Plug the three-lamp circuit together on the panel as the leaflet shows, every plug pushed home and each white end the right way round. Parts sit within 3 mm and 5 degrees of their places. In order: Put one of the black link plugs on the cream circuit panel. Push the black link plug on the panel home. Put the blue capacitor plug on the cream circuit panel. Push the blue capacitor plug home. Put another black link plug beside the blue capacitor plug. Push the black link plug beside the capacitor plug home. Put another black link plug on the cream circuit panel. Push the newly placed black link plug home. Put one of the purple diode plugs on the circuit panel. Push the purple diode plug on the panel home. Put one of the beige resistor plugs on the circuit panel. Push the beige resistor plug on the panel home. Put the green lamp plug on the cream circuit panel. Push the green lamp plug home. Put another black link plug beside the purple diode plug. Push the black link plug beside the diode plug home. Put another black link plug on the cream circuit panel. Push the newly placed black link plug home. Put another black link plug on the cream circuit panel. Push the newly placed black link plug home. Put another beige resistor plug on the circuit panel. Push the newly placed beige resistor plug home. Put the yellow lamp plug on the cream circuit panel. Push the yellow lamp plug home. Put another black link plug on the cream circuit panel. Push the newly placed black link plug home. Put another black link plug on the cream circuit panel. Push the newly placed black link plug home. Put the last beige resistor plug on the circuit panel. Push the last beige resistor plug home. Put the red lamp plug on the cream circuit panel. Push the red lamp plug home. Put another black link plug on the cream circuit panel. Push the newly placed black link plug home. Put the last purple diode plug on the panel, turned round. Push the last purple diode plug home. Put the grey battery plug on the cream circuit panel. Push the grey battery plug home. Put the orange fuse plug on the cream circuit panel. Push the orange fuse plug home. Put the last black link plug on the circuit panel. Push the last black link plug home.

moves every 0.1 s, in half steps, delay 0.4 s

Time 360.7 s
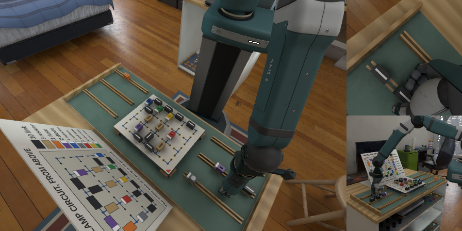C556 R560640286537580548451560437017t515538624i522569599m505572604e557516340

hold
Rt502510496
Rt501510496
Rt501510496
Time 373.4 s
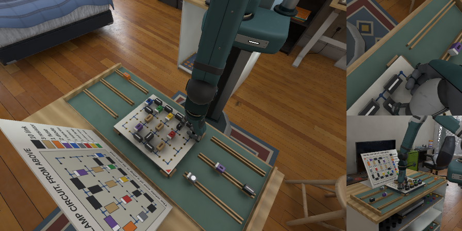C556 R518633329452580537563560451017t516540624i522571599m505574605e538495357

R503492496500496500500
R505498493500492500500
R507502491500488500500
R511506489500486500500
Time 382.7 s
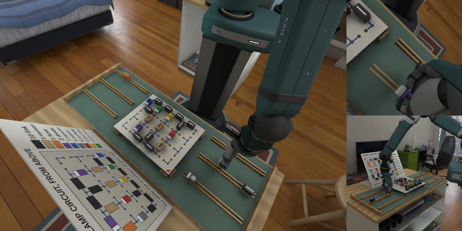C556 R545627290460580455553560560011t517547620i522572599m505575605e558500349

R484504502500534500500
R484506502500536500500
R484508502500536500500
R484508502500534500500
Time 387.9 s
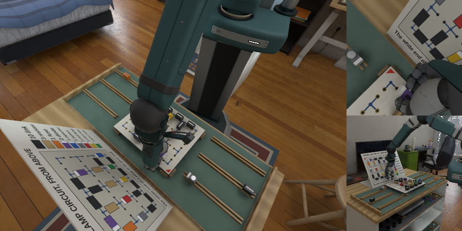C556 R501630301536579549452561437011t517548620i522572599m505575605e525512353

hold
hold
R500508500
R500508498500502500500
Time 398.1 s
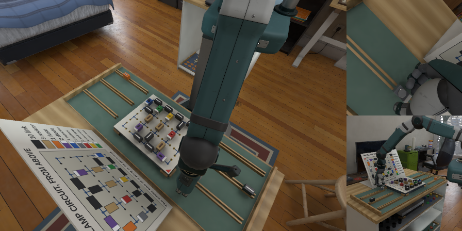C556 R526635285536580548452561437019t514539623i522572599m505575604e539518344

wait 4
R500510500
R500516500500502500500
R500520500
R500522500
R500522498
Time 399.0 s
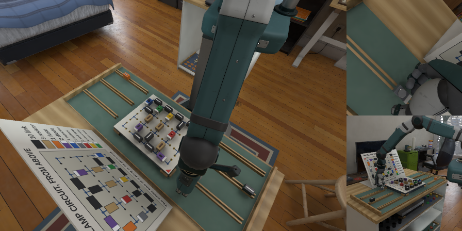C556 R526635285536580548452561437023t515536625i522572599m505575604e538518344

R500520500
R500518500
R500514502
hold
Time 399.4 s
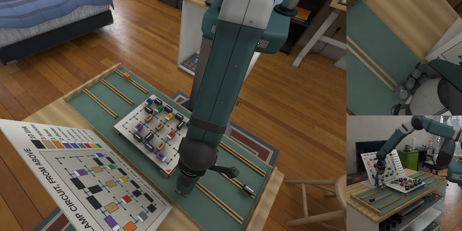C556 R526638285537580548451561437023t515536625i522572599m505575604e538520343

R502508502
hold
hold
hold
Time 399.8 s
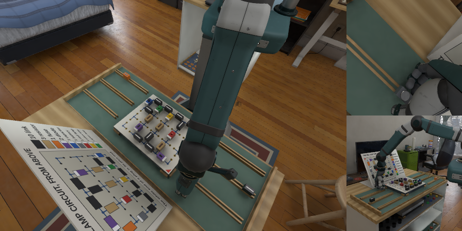C556 R526640285537579548451561437023t515536625i522572599m505575604e538521343

Rt501510497
hold
Rt501510496
Rt502510496
Rt502509496
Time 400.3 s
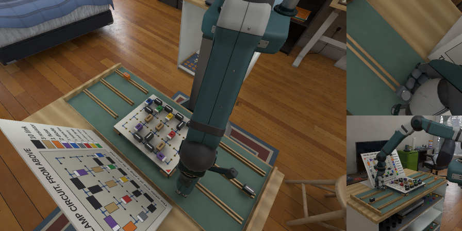C556 R526639286537580548451561437021t516538624i522572599m505575604e538521343

Rt502509496
Rt502509495
Rm500499500
Rt502508496
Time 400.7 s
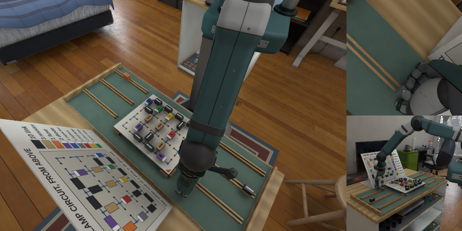C556 R526639286537580548451561437011t517548621i522572599m505575604e538521343

hold
hold
R500508500
R498506500
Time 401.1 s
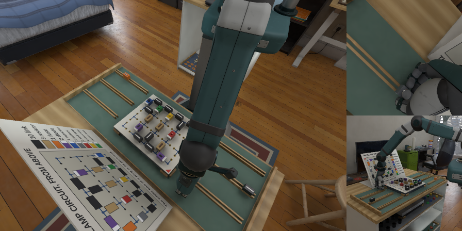C556 R526639286537580548451561437011t517548620i522573599m505576604e538521343

R498502500
R500500500
R500496500
R500492500
R500488500
R502484500
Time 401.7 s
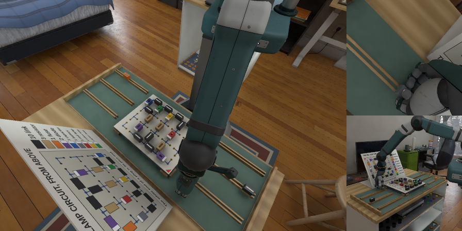C556 R526638286537580548451561437011t518549620i522573599m505576605e538520343

R500480500500498500500
R500478500
R498478502500496500500
R499480504500494500500
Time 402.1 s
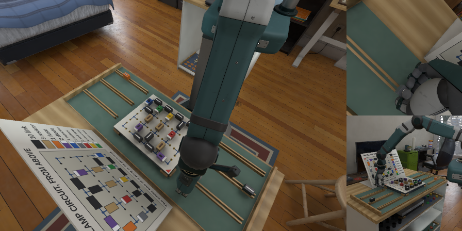C556 R526633286537580548452561437011t518549620i522573599m505576605e539517344

R497482504500490500500
R497486506500488500500
R497492510500484500500
R498496512502480500500
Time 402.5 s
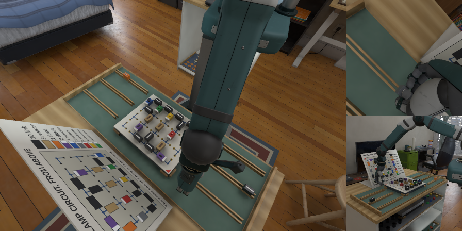C556 R526627286535580549454560435011t518549620i522573599m505576605e539512346

R496500513502476500500
R496504515500474500500
R496506517500472500500
R496508517500470500500
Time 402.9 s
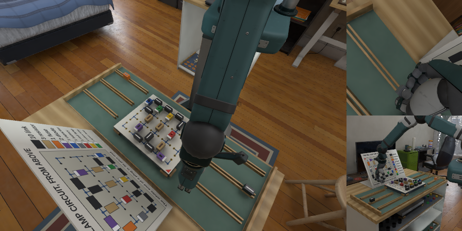C556 R525624288529580553462560430011t518549620i522573599m505576605e539509347

R494508517500468500500
R494508519500466500500
R493506521500466500500
R493506521500468500500
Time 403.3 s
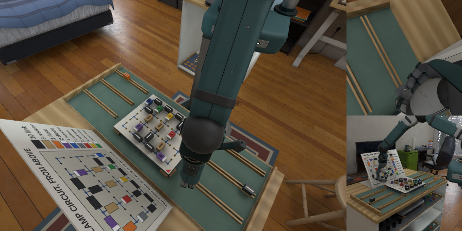C556 R524623292517580558478560423011t518549620i522573599m505576605e539507348

R494508519500468500500
R494510519502468500500
R494508519502468500500
R495508521500466500500
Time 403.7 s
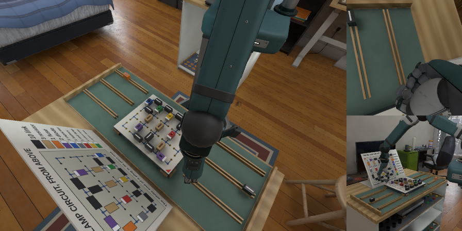C556 R521623297499580560500560420011t518549620i522573599m505576605e539505350

R495508521500466500500
R495508521500468500500
R495508521500468500500
R495506521500468500500
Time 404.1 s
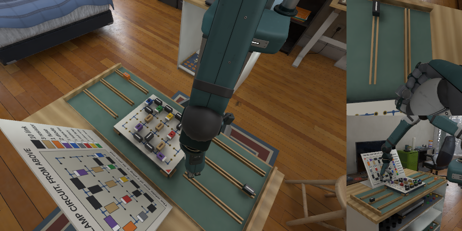C556 R520623301486580559518560422011t518549620i522573599m505576605e539503351

R495506521500468500500
R495508521500468500500
R495508521502468500500
R494508519502470500500
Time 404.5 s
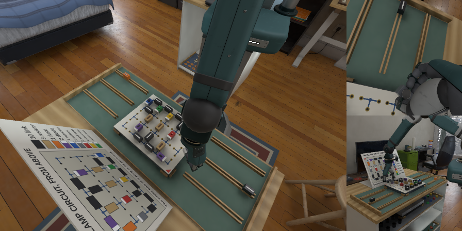C556 R518623306470580552539560430011t518549620i522573599m505576605e539500353

R494508517500474500500
R496506515500478500500
R498506514500480500500
R497508510500484500500
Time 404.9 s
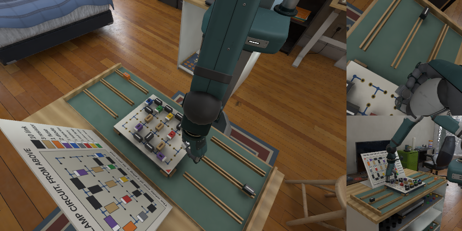C556 R516623310460580545553561441011t518549620i522573599m505576605e539498354

R497512508500488500500
R499514506500490500500
R499518504500494500500
R500524504500496500500
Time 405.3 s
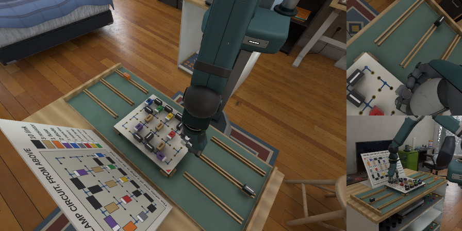C556 R515623312453580538561560449011t518549620i522573599m505576605e539496356

R500532502
R500536500
R498532500
R498528500
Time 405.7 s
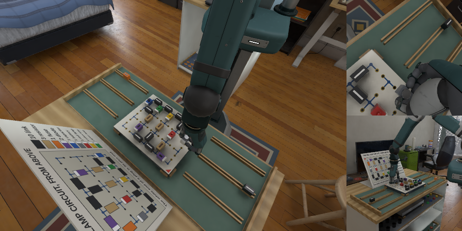C556 R515626313451580536564560453011t518549620i522573599m505576605e539497355

R500520498
R500514500
hold
hold
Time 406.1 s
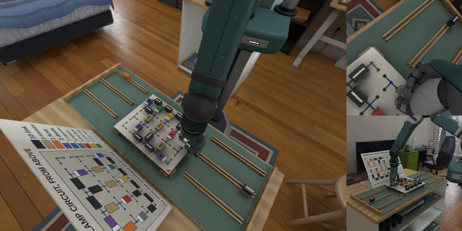C556 R515631313451580536564560453011t518549620i522573599m505576605e538501353

R500508500
hold
hold
hold
R502508500500502500500
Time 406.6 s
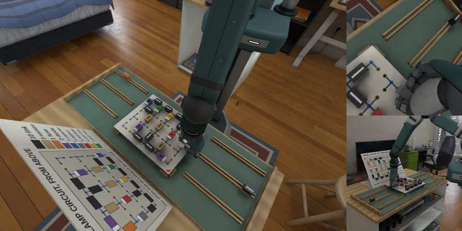C556 R515632313451580535564560453011t518549620i522573599m505576605e538502352

R502510500
R502512500
R500514500
R500514500
R498514500
R498514500
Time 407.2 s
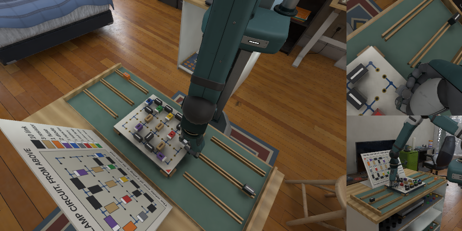C556 R515633313451580536564560452011t518549620i522573599m505576605e538502352

R498514500
R500514500
hold
hold
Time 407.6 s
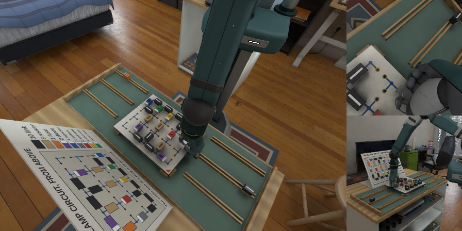C556 R515634313451580536564560452011t518549620i522573599m505576604e537503352

hold
Rt498490504i500499500m500499500
Ri500499500m500499500
Rt499490504i500501500m500501500
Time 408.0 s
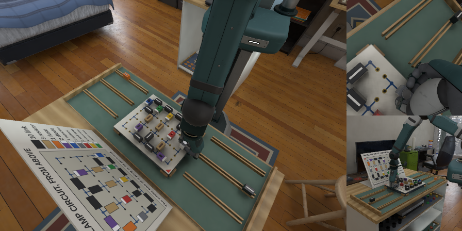C556 R515634313451580536564560452011t518549620i522573599m505576604e537503351

Rt499490503i500501500m500501500
Rt499493502
Rt499498500
Rt500502499
Rt500503499
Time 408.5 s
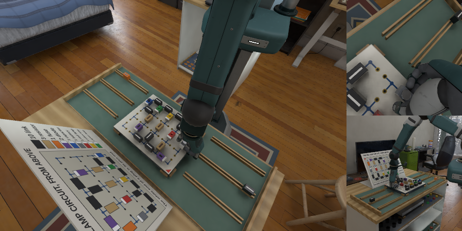C556 R515635313451580536564560452022t516537625i522573599m505576604e537503351

Rt500503499
hold
Rt500502500
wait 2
R500506500
R500502500
R500496502
R502490502
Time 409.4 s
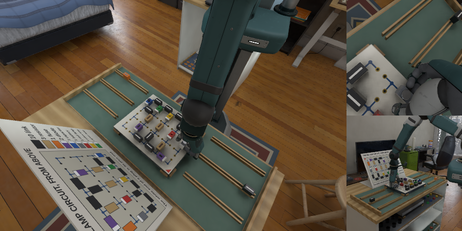C556 R515635313451580536564560452021t515538624i522573599m505576604e537503351

R504488498
R507492495
R515500490
R522504485
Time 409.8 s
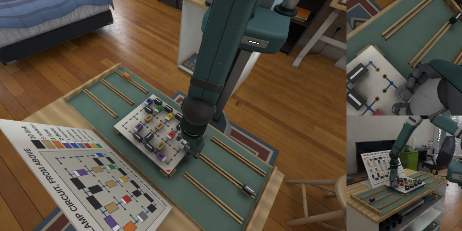C556 R515632313451580536564560452021t515538624i522573599m505576604e538502352

R520506485
R515508488
R507510493
R504510498
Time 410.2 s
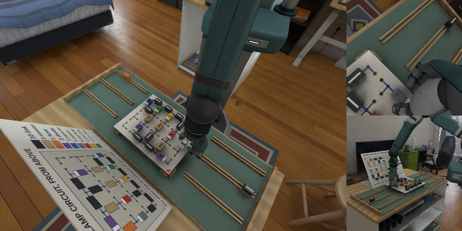C556 R518630311451580536564560452021t515538624i522573599m505576604e540500352

R502512500
R500514500
R500516500
R500518500t500499500
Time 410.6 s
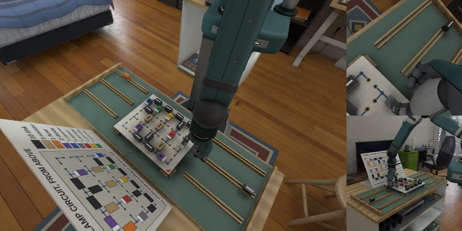C556 R520630309451580536564560452021t515538624i522573599m505576604e541501351

R500518500t500501499
R500518502
R500518502t500504499
R498520502t500507498
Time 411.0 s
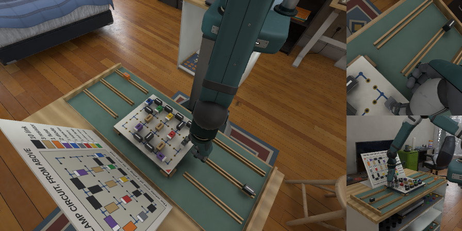C556 R521632309451580536564560452022t515537625i522573599m505576604e541502351

R498522500t500511497
R498522500t501513496
Rt501514496
R498518502t502514496
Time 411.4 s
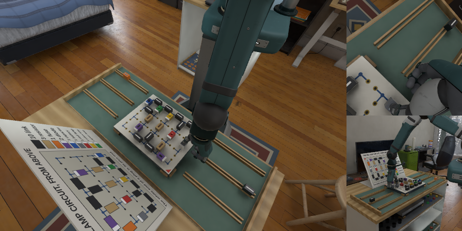C556 R521633309451580536564560452024t515535625i522573599m505576604e541503350

hold
Rt503513496
Rt504510497
hold
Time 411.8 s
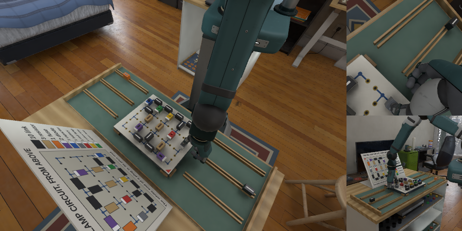C556 R520634309451580536564560452022t515537624i522573599m505576604e541504350

Rt503511497
R500516502t502511497
R498514502
R498506502t502506498
R500498502
R502488502
R502480500t500502500
R498480500500502500500t499501500
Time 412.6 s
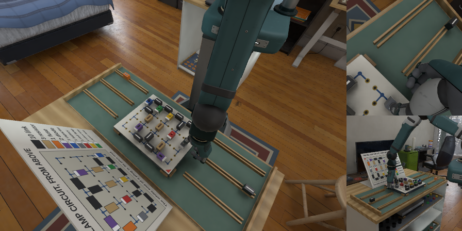C556 R520633309451580536564560452020t516539624i522573599m505576604e541503350

R497486504t498501500
R495492505500502500500
R495498507500504500500
R491504511500506500500
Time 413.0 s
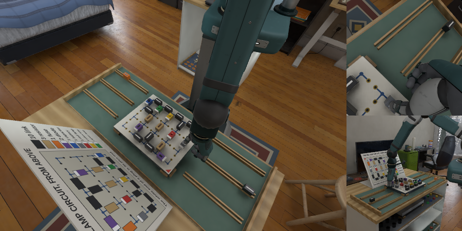C556 R520629309451580536564560452017t517543623i522573599m505576604e542500352

R488508518500508500500
R483508524500512500500
R477506529500516500500
R474506535500518500500
